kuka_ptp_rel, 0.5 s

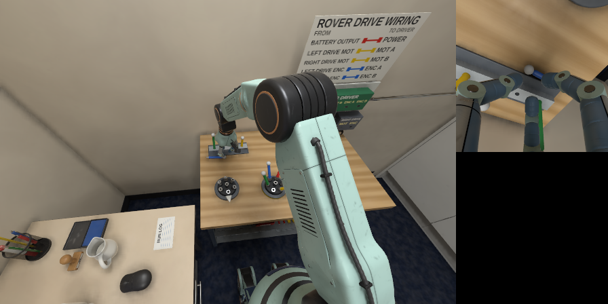R joints -16 40 86 -4 41 -68, 557 163 93, 10 2 -99, 6 100 3, 27, tips 0 -21 147, 19 11 146, -19 11 147. Torso joints 281. Base. Camera 47 203 726, 62 -6 -78, -10 -99 0

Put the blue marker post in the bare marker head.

PTP_REL {A1 -0.46, A2 4.39, A3 -3.74, A4 -1.88, A5 -0.91, A6 1.92}
GRIP(26.6)
